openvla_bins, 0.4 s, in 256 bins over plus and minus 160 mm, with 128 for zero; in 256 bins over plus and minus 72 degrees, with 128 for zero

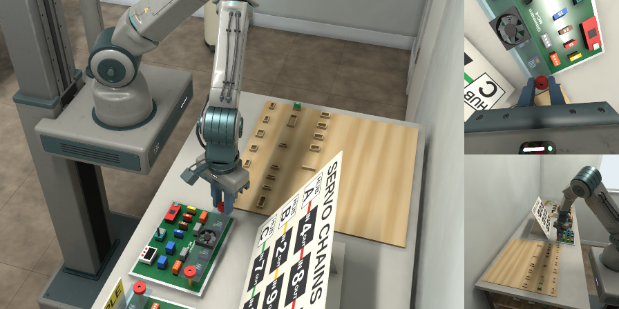R -20 110 1253, 0 74 67, -75 -45 49, 23. Base. Camera 1835, 0 -74 -67

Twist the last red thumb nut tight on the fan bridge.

128 128 128 128 159 156 1 128 128 128
